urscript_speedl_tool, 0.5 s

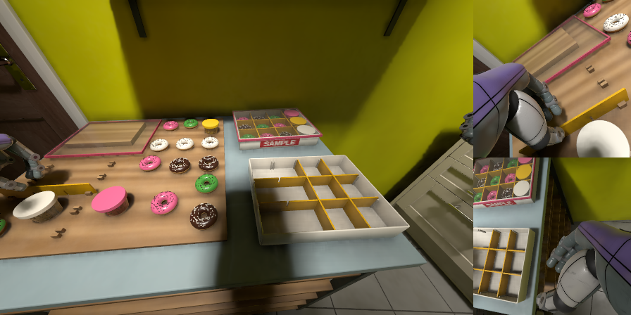R 420 134 217, -65 61 -46, -2 59 81, 39, tips 15 20 124, 21 74 125, 4 74 125, -12 75 122. L -436 246 219, 0 100 3, 8 3 -100, 16, tips 14 -31 124, 24 -62 125, 6 -62 125, -10 -40 66. Base. Camera 315, 0 65 76, 100 0 0

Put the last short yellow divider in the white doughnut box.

speedl(in_tool([0.000, 0.000, 0.000, 0.00, 0.00, 0.00]), a=5) # right
rq_move(151) # right
set_thumb([0.000, 0.000, 0.000]) # right
set_index([0.000, 0.000, 0.000]) # right
set_middle([0.000, 0.000, 0.000]) # right
set_ring([0.000, 0.000, 0.000]) # right
speedl(in_tool([0.002, -0.002, 0.012, 0.00, -0.01, 0.00]), a=5) # left
rq_move(213) # left
set_thumb([0.000, 0.000, 0.000]) # left
set_index([0.000, -0.002, 0.000]) # left
set_middle([0.000, 0.000, 0.000]) # left
set_ring([0.000, 0.000, 0.000]) # left
set_base([0.000, 0.000, 0.000])
